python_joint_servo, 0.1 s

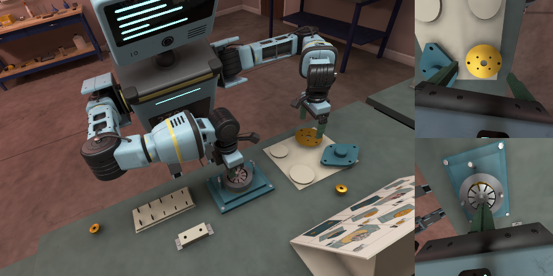R joints 125 5 -92 93 -84 88 -2, 444 55 88, 0 0 -100, 100 0 0, 2. L joints 137 86 -106 123 92 -91 114, 384 421 78, 0 0 -100, -98 22 0, 110. Torso joints 380. Base. Camera 883 -105 676, -72 18 -67, 37 91 -16
right.servo_j([2.177, 0.089, -1.609, 1.623, -1.474, 1.533, -0.035])
right.gripper.move(0.002)
left.servo_j([2.399, 1.503, -1.855, 2.151, 1.610, -1.588, 1.998])
left.gripper.move(0.110)
torso.move(0.380)
base.move(0.000, 0.000, 0.000)

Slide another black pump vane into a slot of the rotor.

right.servo_j([2.169, 0.089, -1.616, 1.624, -1.482, 1.527, -0.034])
right.gripper.move(0.000)
